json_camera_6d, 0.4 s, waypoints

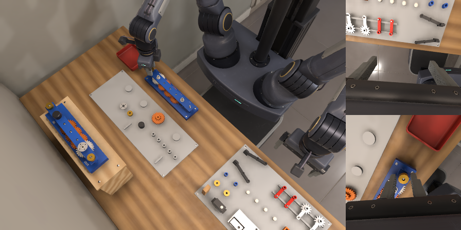R -86 -182 1091, 4 41 91, 21 -90 39, 30. L 360 130 823, 5 40 91, -70 -64 32, 110. Base. Camera 990, -4 -40 -91
{"right": {"position": [-0.086, -0.182, 1.091], "rotation": [-0.977, -0.172, 0.124, 0.208, -0.898, 0.388], "gripper": 0.030}, "left": {"position": [0.360, 0.130, 0.823], "rotation": [-0.709, 0.658, -0.254, -0.704, -0.637, 0.315], "gripper": 0.110}, "base": [0.000, 0.000, 0.000]}

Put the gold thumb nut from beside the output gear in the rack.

{"right": {"position": [-0.086, -0.182, 1.091], "rotation": [-0.446, -0.809, 0.382, 0.894, -0.425, 0.143], "gripper": 0.030}, "left": {"position": [0.360, 0.130, 0.823], "rotation": [-0.709, 0.657, -0.255, -0.704, -0.637, 0.316], "gripper": 0.110}, "base": [0.000, 0.000, 0.000]}
